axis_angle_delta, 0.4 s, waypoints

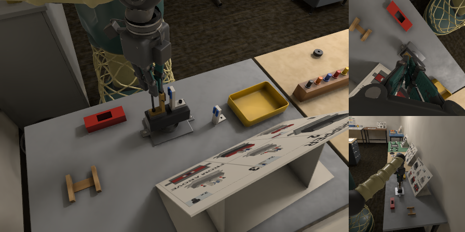R 691 -27 194, 0 0 -100, -57 82 0, 4. Camera 1069 -88 601, -55 17 -81, 30 96 0

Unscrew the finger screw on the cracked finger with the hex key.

position: -0.1 -0.1 0.0; rotation: -0.22 0.75 0.63 0.1; gripper: 3.7
